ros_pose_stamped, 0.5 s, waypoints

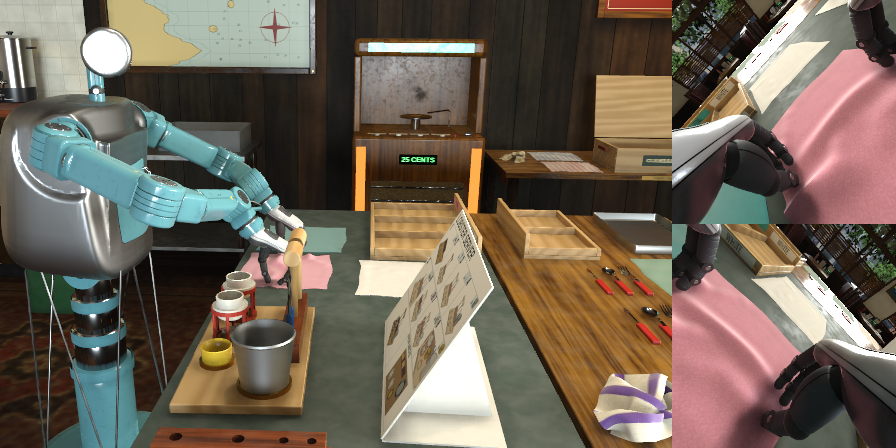R 527 -100 16, 1 -2 -100, 100 2 1, 23, tips 15 22 125, 21 66 125, 4 53 126. L 535 95 16, 2 2 -100, -100 9 -2, 4, tips 15 -41 125, 21 -66 125, 4 -55 126. Base. Camera 747 -1573 601, -5 96 -28, 100 5 1
right_pose: {position: {x: 0.5275, y: -0.1004, z: 0.0159}, orientation: {x: 0.700, y: 0.714, z: -0.006, w: 0.011}}
right_gripper: {position: 0.0233}
right_thumb: {thumb_x: 0.0153, thumb_y: 0.0215, thumb_z: 0.1245}
right_index: {index_x: 0.0209, index_y: 0.0664, index_z: 0.1253}
right_middle: {middle_x: 0.0041, middle_y: 0.0533, middle_z: 0.1257}
left_pose: {position: {x: 0.5351, y: 0.0951, z: 0.0156}, orientation: {x: -0.675, y: 0.738, z: 0.001, w: 0.012}}
left_gripper: {position: 0.0043}
left_thumb: {thumb_x: 0.0150, thumb_y: -0.0413, thumb_z: 0.1246}
left_index: {index_x: 0.0208, index_y: -0.0664, index_z: 0.1249}
left_middle: {middle_x: 0.0041, middle_y: -0.0548, middle_z: 0.1259}
base: {forward: 0.0000, left: 0.0000, turn_left: 0.000}

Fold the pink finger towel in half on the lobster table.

right_pose: {position: {x: 0.5280, y: -0.1002, z: 0.0244}, orientation: {x: 0.700, y: 0.714, z: -0.005, w: 0.011}}
right_gripper: {position: 0.0144}
right_thumb: {thumb_x: 0.0154, thumb_y: 0.0274, thumb_z: 0.1244}
right_index: {index_x: 0.0209, index_y: 0.0633, index_z: 0.1248}
right_middle: {middle_x: 0.0041, middle_y: 0.0469, middle_z: 0.1248}
left_pose: {position: {x: 0.5345, y: 0.0956, z: 0.0291}, orientation: {x: -0.676, y: 0.737, z: 0.003, w: 0.011}}
left_gripper: {position: 0.0001}
left_thumb: {thumb_x: 0.0180, thumb_y: -0.0680, thumb_z: 0.1129}
left_index: {index_x: 0.0203, index_y: -0.0519, index_z: 0.1208}
left_middle: {middle_x: 0.0046, middle_y: -0.0427, middle_z: 0.1211}
